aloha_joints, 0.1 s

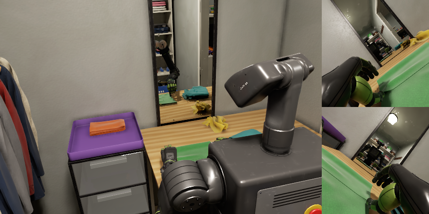R joints 16 20 -29 93 -23 -22 48, 607 -128 841, 70 15 -70, 68 15 72, 40, tips 15 19 124, 21 74 125, 4 74 125, -12 75 122, -28 77 109. L joints 14 12 -21 92 -13 -20 29, 613 117 842, 71 -15 -69, -68 15 -72, 40, tips 15 -19 124, 21 -74 125, 4 -75 125, -13 -75 122, -27 -77 109. Torso joints 409. Base. Camera -411 350 1580, 90 -17 -40, -21 -98 -6
[0.246, 0.208, -0.373, 1.601, -0.233, -0.347, 0.509, 0.42, 0.015, -0.019, 0.124, 0.021, -0.074, 0.125, 0.004, -0.075, 0.125, -0.013, -0.075, 0.122, -0.027, -0.077, 0.109, 0.278, 0.351, -0.505, 1.630, -0.409, -0.386, 0.843, 0.41, 0.015, 0.019, 0.124, 0.021, 0.074, 0.125, 0.004, 0.074, 0.125, -0.012, 0.075, 0.122, -0.028, 0.077, 0.109, 0.409, 0.000, 0.000, 0.000]

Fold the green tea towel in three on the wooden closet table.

[0.241, 0.222, -0.378, 1.639, -0.221, -0.376, 0.507, 0.42, 0.015, -0.019, 0.124, 0.021, -0.074, 0.125, 0.004, -0.075, 0.125, -0.013, -0.075, 0.122, -0.027, -0.077, 0.109, 0.275, 0.372, -0.512, 1.671, -0.387, -0.416, 0.838, 0.41, 0.015, 0.019, 0.124, 0.021, 0.074, 0.125, 0.004, 0.074, 0.125, -0.012, 0.075, 0.122, -0.028, 0.077, 0.109, 0.409, 0.000, 0.000, 0.000]
